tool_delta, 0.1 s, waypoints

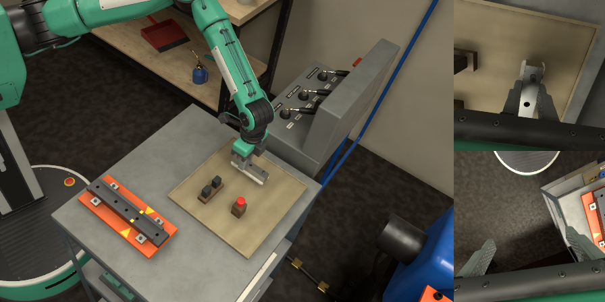R -453 728 477, 0 100 0, 80 0 61, 110. L 157 945 730, 0 100 0, 62 0 78, 23. Camera 990, 8 77 63, 99 -11 0

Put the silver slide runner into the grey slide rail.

R500499500500500500500 L499490459499500500477
